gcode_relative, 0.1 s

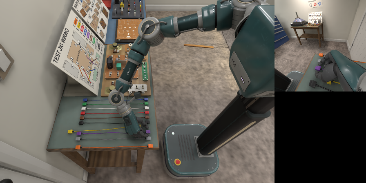R 391 75 794, -65 1 -76, 1 100 0, 10, tips 16 29 125, 15 64 126, 6 44 74, -10 40 67, -22 39 59. Base. Camera 455 369 1550, -3 -57 -82, -100 3 1

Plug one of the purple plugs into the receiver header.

G91 G1 X-0.4 Y0.2 Z-0.8 A0.0 B0.0 C0.0 S9.4
M100 (thumb) -0.5 1.2 0.0
